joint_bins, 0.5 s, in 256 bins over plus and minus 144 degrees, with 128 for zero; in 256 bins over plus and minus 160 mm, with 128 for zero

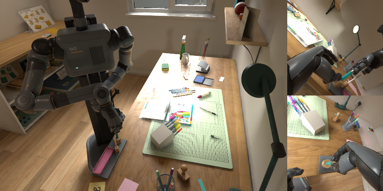R joints 49 32 -73 118 36 -87 70, 417 54 135, -28 -11 -95, 89 34 -30, 6, tips 17 36 123, 25 60 125, 6 57 125, -13 40 64. L joints -33 9 -59 105 68 83 11, 313 69 90, 100 -10 0, -10 -100 -1, 40, tips 17 -19 123, 26 -75 125, 6 -75 124, -13 -40 67. Torso joints 690. Base. Camera 1155 16 863, -78 22 -59, 30 95 -5

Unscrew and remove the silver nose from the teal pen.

137 131 125 125 151 143 71 0 128 128 128 128 127 127 128 130 129 128 128 125 128 128 128 128 128 128 128 105 128 128 128 128 128 128 128 128 128 128 128 128 128 128 128 128
